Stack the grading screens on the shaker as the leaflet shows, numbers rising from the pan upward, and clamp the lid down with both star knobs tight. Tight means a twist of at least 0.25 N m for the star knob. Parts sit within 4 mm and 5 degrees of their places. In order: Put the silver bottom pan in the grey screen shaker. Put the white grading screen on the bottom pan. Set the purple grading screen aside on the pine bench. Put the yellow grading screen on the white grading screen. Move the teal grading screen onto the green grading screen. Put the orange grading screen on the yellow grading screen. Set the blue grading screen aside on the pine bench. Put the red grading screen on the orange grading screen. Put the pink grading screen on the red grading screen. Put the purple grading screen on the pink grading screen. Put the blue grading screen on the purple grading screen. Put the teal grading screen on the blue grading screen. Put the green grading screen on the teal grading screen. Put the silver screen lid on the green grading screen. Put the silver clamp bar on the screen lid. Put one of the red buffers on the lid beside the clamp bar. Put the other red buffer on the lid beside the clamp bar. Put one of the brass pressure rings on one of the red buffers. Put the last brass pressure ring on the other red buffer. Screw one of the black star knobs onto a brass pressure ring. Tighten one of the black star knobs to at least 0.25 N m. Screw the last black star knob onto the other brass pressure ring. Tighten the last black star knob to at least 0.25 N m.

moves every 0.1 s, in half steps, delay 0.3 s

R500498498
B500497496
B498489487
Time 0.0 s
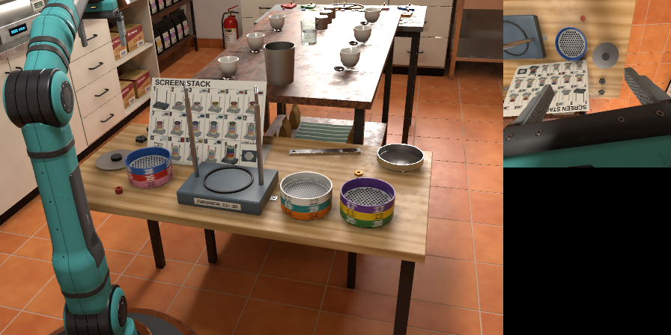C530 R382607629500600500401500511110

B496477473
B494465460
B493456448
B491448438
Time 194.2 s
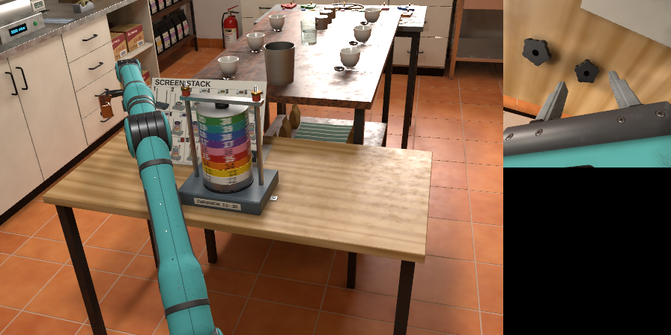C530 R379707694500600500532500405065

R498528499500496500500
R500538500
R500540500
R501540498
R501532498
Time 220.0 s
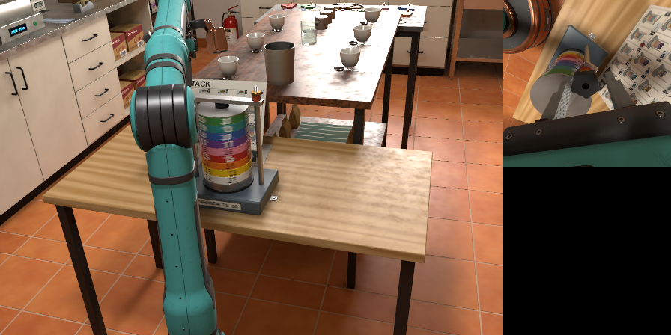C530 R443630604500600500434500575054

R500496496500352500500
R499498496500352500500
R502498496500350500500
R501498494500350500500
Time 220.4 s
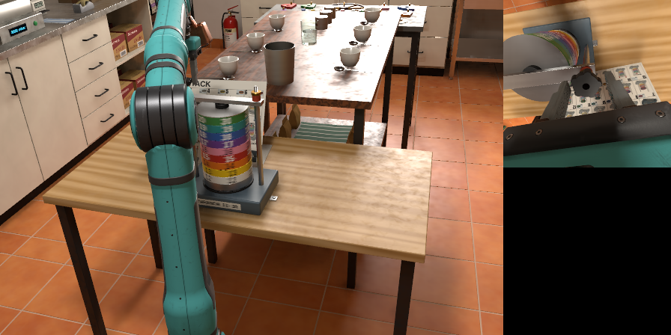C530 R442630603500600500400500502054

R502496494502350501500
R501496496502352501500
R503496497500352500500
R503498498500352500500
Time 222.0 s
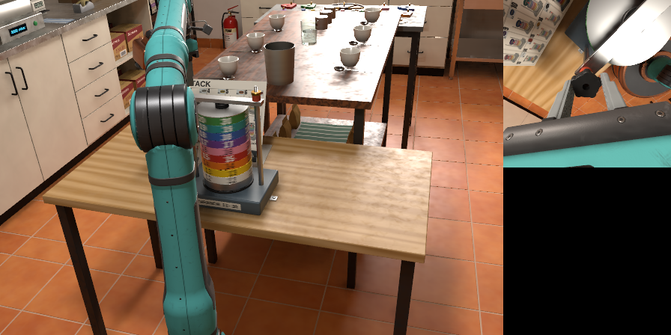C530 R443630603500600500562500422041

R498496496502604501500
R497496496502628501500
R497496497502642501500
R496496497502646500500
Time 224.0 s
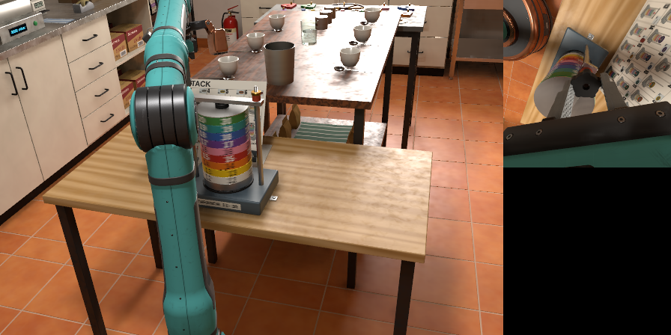C530 R443630604500600500478500598041

R503496495500650500500
R503496497500640500500
R502496496500618500500
R501496496500588500500
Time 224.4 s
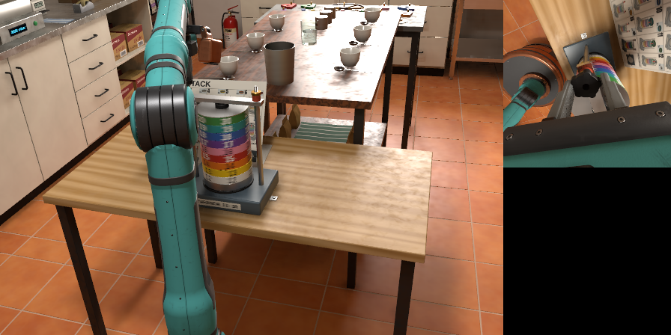C530 R443631604500600500558500582041

R501496496500554500500
hold
hold
hold
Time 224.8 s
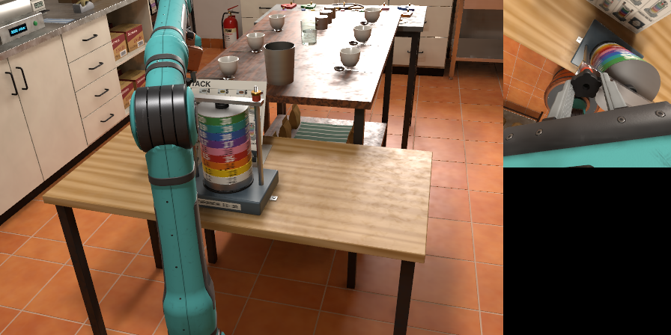C530 R443631603500600500592500538041

hold
R501496496500500500515
R501496496500500500513
hold
R499498497
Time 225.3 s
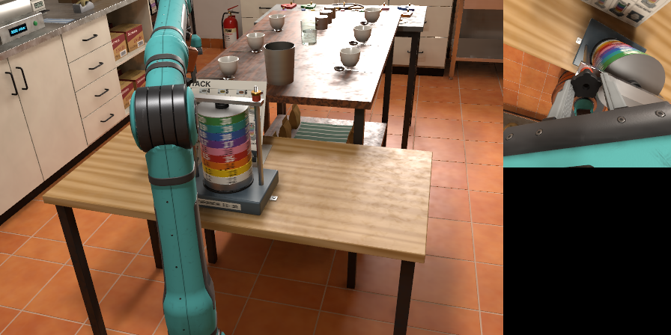C530 R443631603500600500594500535041

R499498497500498500500
R499498497500478500500
R499498497500448500500
R499498497500412500500
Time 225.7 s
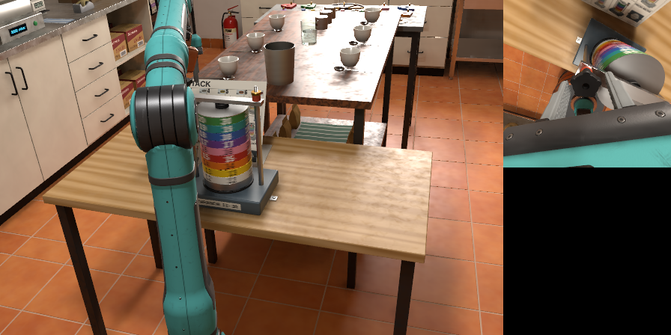C530 R443630603500600500594500535054

R498498499500382500500
R498496499500364500500
R499496499500356500500
R499496498500352500500
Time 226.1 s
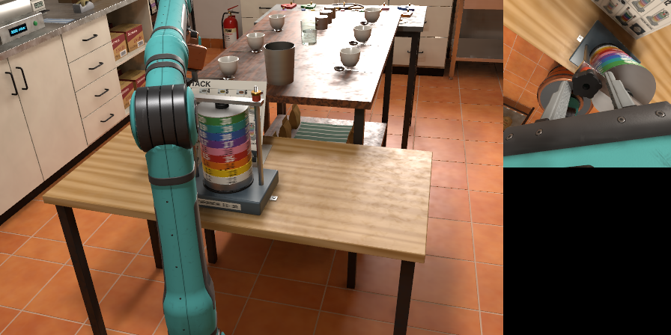C530 R443631603500600500573500568054

R498498496500352500500
R499498496502350500500
R498498496502350500500
R499496496502350500500
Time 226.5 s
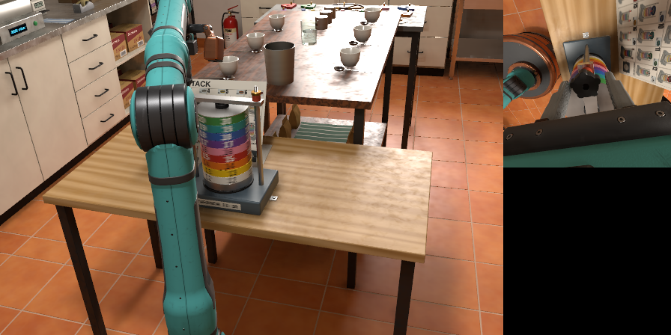C530 R443630604500600500501500600054

R498496495500352500500
R499496494500352500500
R500498494500352500500
R500498496501352502500
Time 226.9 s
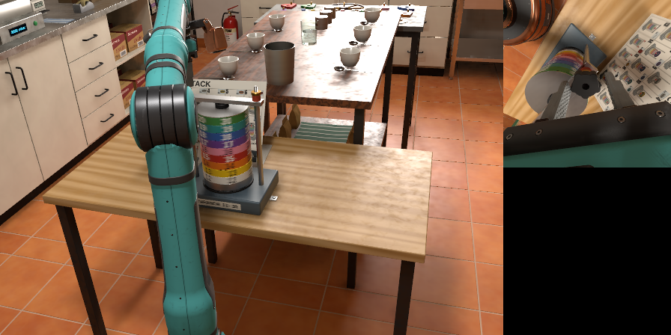C530 R442630604500600500420500560054

R501498496501352502500
R501496496502350500500
R500496494502350500500
R502496494500350500500
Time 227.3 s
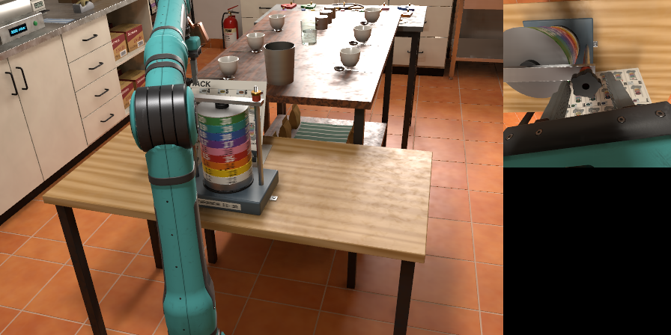C530 R442631603500600500400500492054

R500498496500352500500
R503498497500352500500
R502498496500352500500
R503496496500352500500
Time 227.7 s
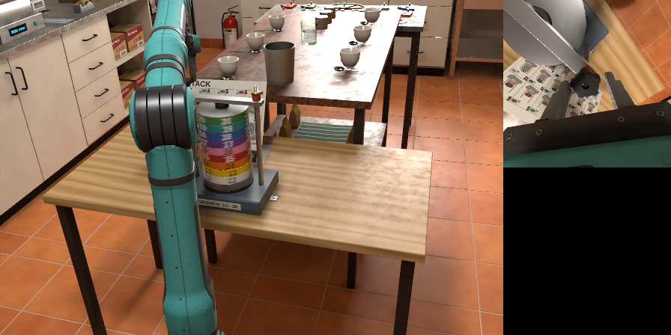C530 R443630603500600500447500415054

R501498498500352500500
R502498498500370500500
R502498498500394500500
R501498496498430499500
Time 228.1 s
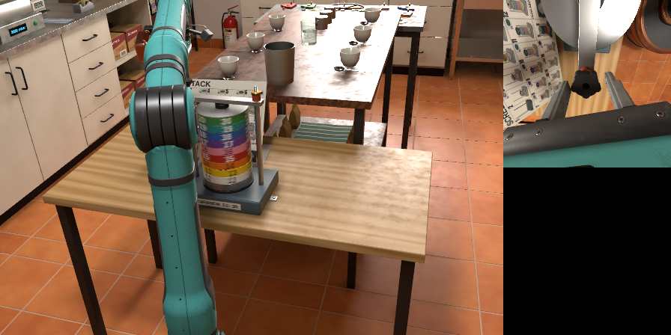C530 R443630603500600501517501401054

R501498498498462499460
R499498497500486500460
R500496497500496500460
R500496497500500500490
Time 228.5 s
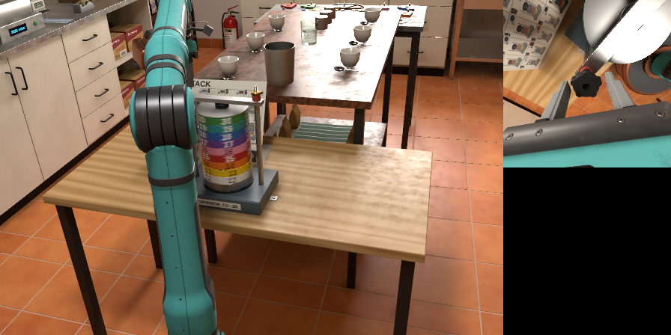C530 R443631603500600500561500421048

R500496497500502500490
R500496497500522500490
R500496497500550500500
R498496496500586500500
R498496496500616500500
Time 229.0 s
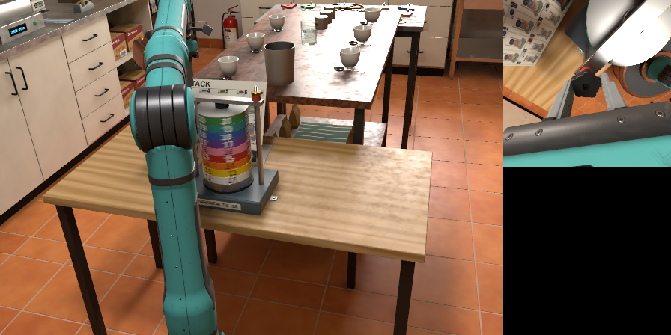C530 R443631603500600500562500421041

R497496496500634500500
R497496497500642500500
R498496498500646500500
R498496498500646500500
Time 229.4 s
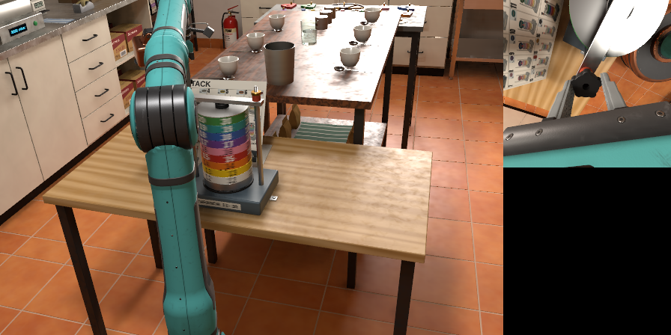C530 R443631603500600500519500402041

R497496499500646500500
R497496499500646500500
R499496498500646500500
R500496500500648500500
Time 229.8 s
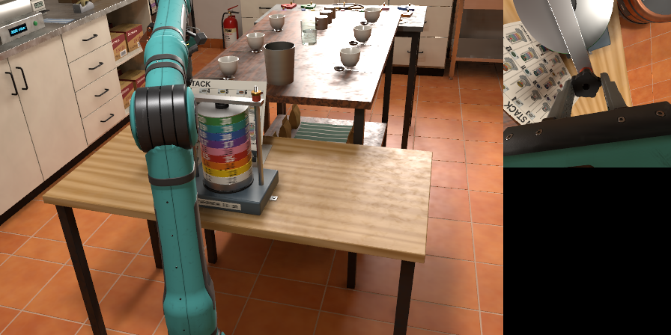C530 R443631603500600500442500418041

R500496500500648500500
R500496500500648500500
R500496500502646500500
R500496500500646500500
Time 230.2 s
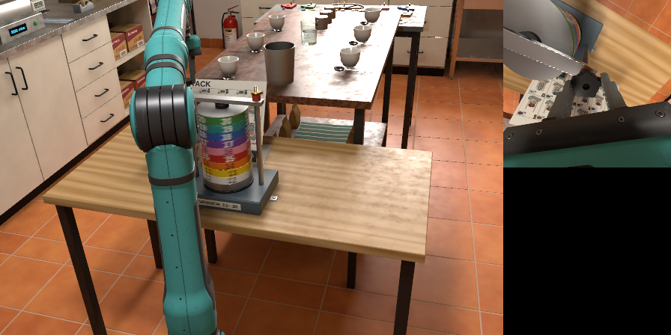C530 R442631603500600500401500486041

R502496499500646500500
R502496499500646500500
R501496499500646500500
R501496498500646500500
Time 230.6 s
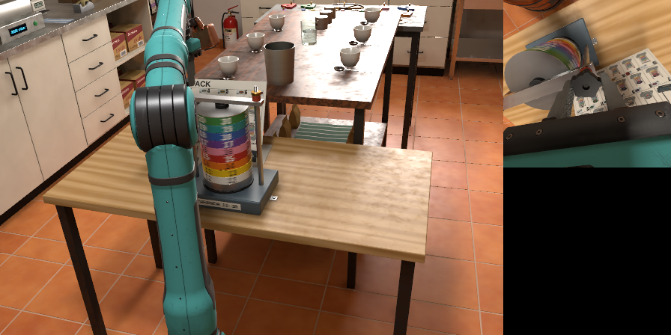C530 R443631603500600500429500571041

R503496499500646500500
R503496496500646500500
R502496496500648500500
R501496496500646500500
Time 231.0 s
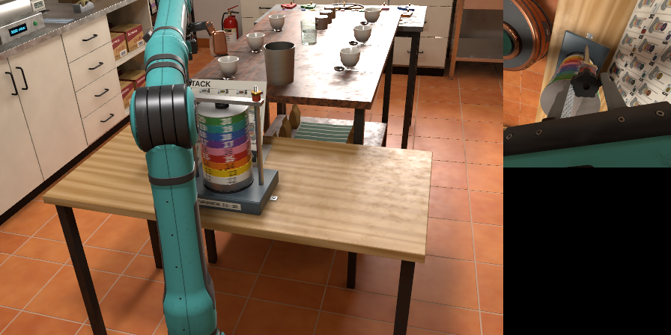C530 R443631604500600500493500600041

R501496497500630500500
R502496496500604500500
R501496496500570500500
hold
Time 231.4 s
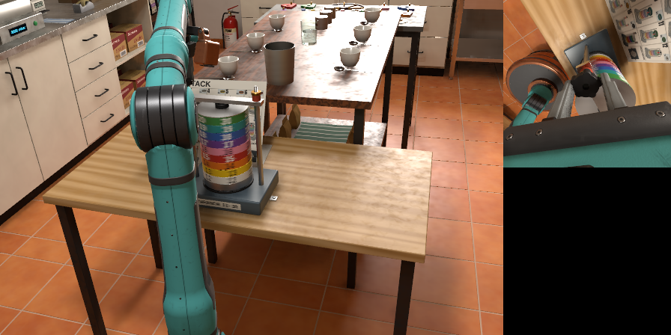C530 R443631603500600500567500574041

hold
hold
hold
hold
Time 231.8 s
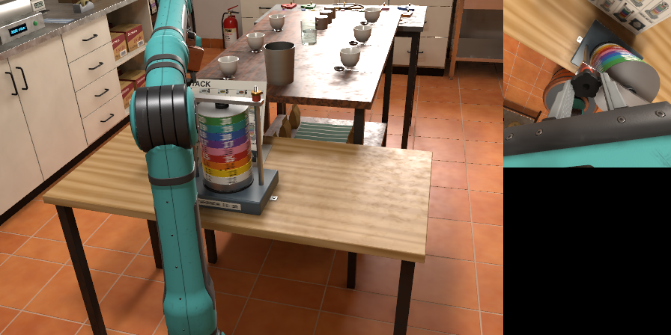C530 R443631603500600500589500545041

R499496497500504500517
hold
hold
hold
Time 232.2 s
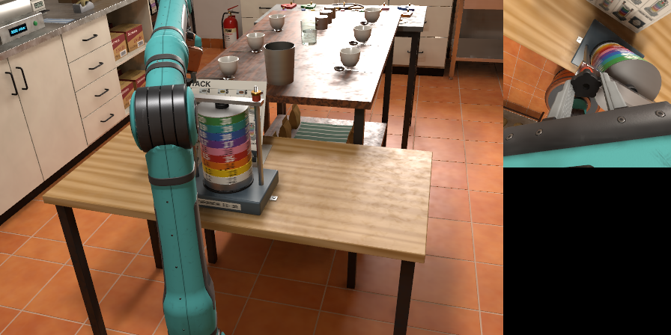C530 R443631603500600500590500544052

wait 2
R502488496
R502480496
R502468496
R499460497
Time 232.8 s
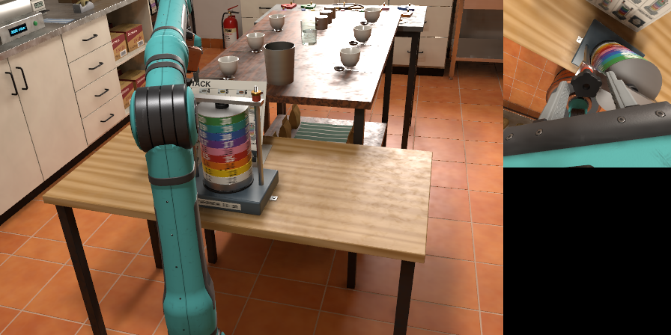C530 R443631603500600500590500543058

R499462497
R499468497
hold
hold
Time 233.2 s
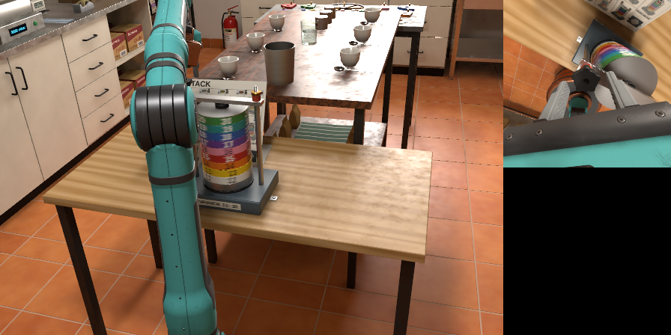C530 R443625603500600500590500543058

hold
hold
hold
B498504499
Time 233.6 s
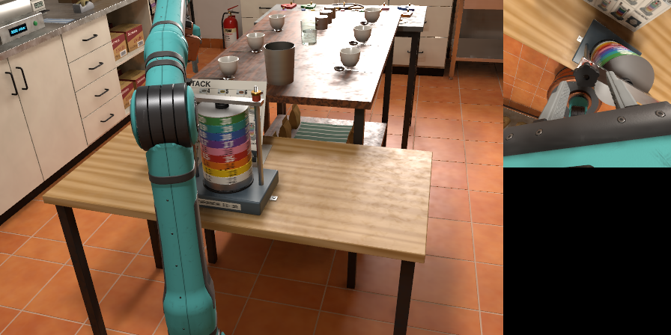C530 R443623603500600500590500543058

B494512498
B490522497
B486531496
B482539494
B479546493
